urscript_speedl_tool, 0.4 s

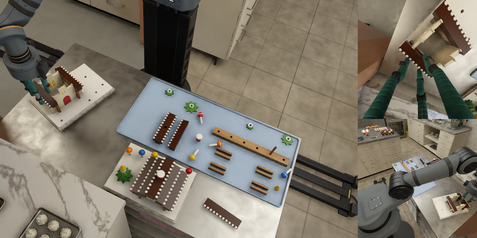R -421 906 632, -1 100 0, 67 1 74, 44. Base. Camera 1008, 7 85 52, 100 -8 0

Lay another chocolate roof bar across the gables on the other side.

speedl(in_tool([0.002, 0.002, 0.012, 0.00, 0.00, 0.00]), a=5)
rq_move(179)
set_base([0.000, 0.000, 0.000])
